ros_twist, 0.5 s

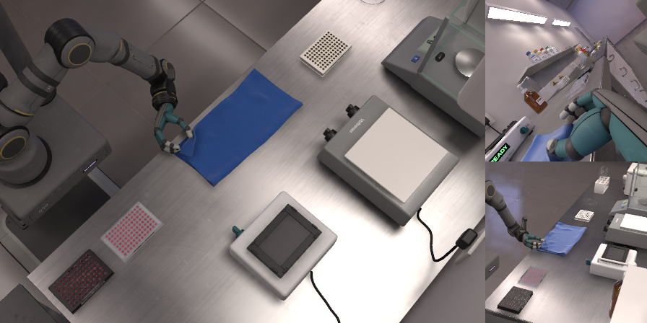R 330 303 929, 100 1 3, 1 -100 -1, 34, tips 13 16 104, 17 62 105, 4 63 106. Camera 862 -77 2295, -26 30 -92, 74 67 1

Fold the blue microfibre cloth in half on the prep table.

twist: {linear: {x: -0.037, y: 0.001, z: 0.007}, angular: {x: -0.02, y: 0.11, z: 0.02}}
gripper: {position: 0.034}
thumb: {thumb_x: 0.000, thumb_y: 0.000, thumb_z: 0.000}
index: {index_x: 0.000, index_y: 0.000, index_z: 0.000}
middle: {middle_x: 0.000, middle_y: 0.000, middle_z: 0.000}
